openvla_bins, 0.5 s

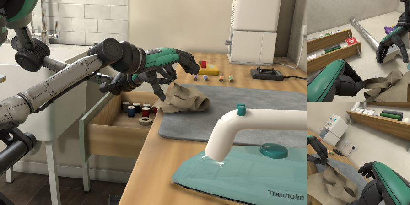R 54 -51 852, 48 65 58, 67 -70 23, 83, tips 15 -2 124, 21 96 125, 4 96 125, -13 97 122, -28 97 106. L 45 -71 1009, 78 41 -47, -21 88 43, 0, tips 23 -42 125, 17 -52 126, 5 -44 122, -13 -47 121, -28 -49 109. Camera 471, 3 -95 -31

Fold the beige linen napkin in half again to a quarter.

133 147 148 130 128 123 220 128 128 128 128 128 128 128 128 128 128 128 128 128 128 128 128 128 128 128 128 128 0 128 128 128 128 128 128 128 128 128 128 128 128 128 128 128
